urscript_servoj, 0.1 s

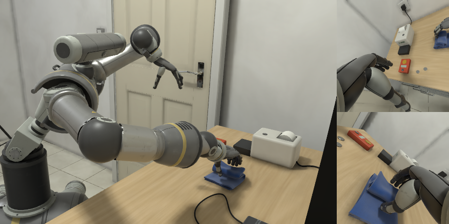R joints -43 108 68 104 103 -19 -16, 745 -265 43, 26 21 -94, 74 58 33, 49, tips 13 9 105, 18 70 105, 3 70 106, -11 70 102, -23 72 92. L joints 155 26 -78 122 84 -101 95, 585 -3 260, 0 0 -100, -100 0 0, 81, tips 13 10 103, 18 -89 104, 3 -90 105, -11 -90 102, -24 -88 86. Torso joints 87. Camera 419 -1068 500, 15 94 -30, 99 -15 3
servoj([-0.7436, 1.8932, 1.1831, 1.8234, 1.7941, -0.3357, -0.2870]) # right
rq_move(101) # right
set_thumb([0.013, 0.009, 0.105]) # right
set_index([0.018, 0.070, 0.105]) # right
set_middle([0.003, 0.070, 0.106]) # right
set_ring([-0.011, 0.070, 0.102]) # right
set_little([-0.023, 0.072, 0.092]) # right
servoj([2.7013, 0.4514, -1.3696, 2.1374, 1.4667, -1.7627, 1.6565]) # left
rq_move(0) # left
set_thumb([0.013, 0.010, 0.103]) # left
set_index([0.018, -0.089, 0.104]) # left
set_middle([0.003, -0.090, 0.105]) # left
set_ring([-0.011, -0.090, 0.102]) # left
set_little([-0.024, -0.088, 0.086]) # left
set_torso([0.087])

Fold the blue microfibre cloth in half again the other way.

servoj([-0.6705, 1.8796, 1.2148, 1.8419, 1.7525, -0.4922, -0.2066]) # right
rq_move(102) # right
set_little([-0.023, 0.071, 0.092]) # right
servoj([2.7079, 0.4503, -1.3653, 2.1359, 1.4703, -1.7661, 1.6559]) # left
set_torso([0.085])
